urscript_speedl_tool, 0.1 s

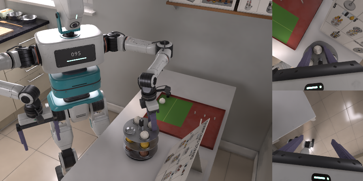R -403 819 787, 0 100 0, -89 0 -45, 128. L 94 812 908, 14 99 3, 23 0 -97, 51. Base. Camera 1758, 1 56 83, 100 -2 0

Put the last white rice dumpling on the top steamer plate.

speedl(in_tool([0.000, 0.000, 0.000, 0.00, 0.00, 0.00]), a=5) # right
rq_move(0) # right
speedl(in_tool([0.003, 0.000, -0.028, 0.00, 0.00, 0.00]), a=5) # left
rq_move(153) # left
set_base([0.000, 0.000, 0.00])
